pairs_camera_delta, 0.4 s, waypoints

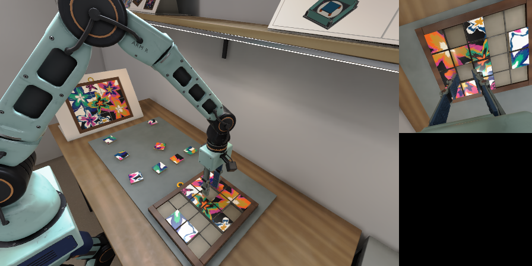R 42 191 682, -6 83 56, -72 35 -60, 40. Base. Camera 598, 6 -83 -56

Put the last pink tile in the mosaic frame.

position x=-29 y=-32 z=+27 rotation rx=+1.2 ry=-15.5 rz=-10.5 grip=+18 | base forward=+0 left=+0 turn_left=+0.0
